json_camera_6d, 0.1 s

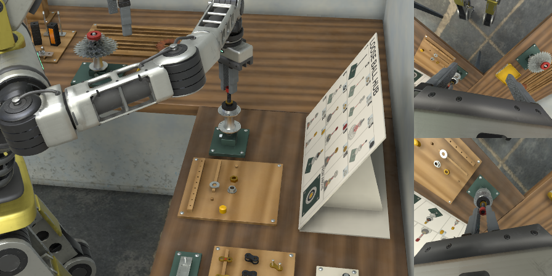R 52 -123 1642, 3 80 59, -71 -40 58, 15. L -201 -274 1589, 3 80 60, -37 -55 75, 110. Base. Camera 1046, -3 -80 -60
{"right": {"position": [0.052, -0.123, 1.642], "rotation": [-0.698, 0.443, -0.562, -0.715, -0.397, 0.575], "gripper": 0.015}, "left": {"position": [-0.201, -0.274, 1.589], "rotation": [-0.930, 0.240, -0.277, -0.365, -0.547, 0.753], "gripper": 0.110}, "base": [0.000, 0.000, 0.000]}

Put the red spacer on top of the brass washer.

{"right": {"position": [0.053, -0.110, 1.652], "rotation": [-0.698, 0.445, -0.561, -0.715, -0.397, 0.575], "gripper": 0.012}, "left": {"position": [-0.201, -0.274, 1.589], "rotation": [-0.930, 0.240, -0.277, -0.365, -0.547, 0.753], "gripper": 0.110}, "base": [0.000, 0.000, 0.000]}
